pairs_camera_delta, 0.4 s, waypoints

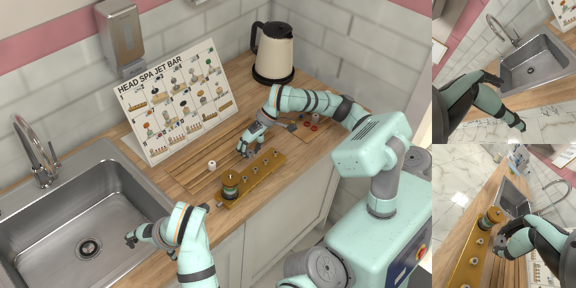R 108 27 1312, 2 69 73, -91 31 -26, 20, tips 13 23 104, 21 56 105, 5 56 105. L -139 234 940, 0 68 73, 93 27 -26, 81, tips 13 10 103, 18 -89 104, 3 -90 105. Base. Camera 1118, -1 -68 -73

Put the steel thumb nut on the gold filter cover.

R: position x=-53 y=+28 z=-53 rotation rx=-0.3 ry=-6.6 rz=-6.2 grip=-15 thumb thumb_x=+2 thumb_y=+14 thumb_z=-4 index index_x=-1 index_y=-8 index_z=-2 middle middle_x=+0 middle_y=-7 middle_z=-2 | L: position x=+0 y=+0 z=+0 | base forward=+0 left=+0 turn_left=+0.0
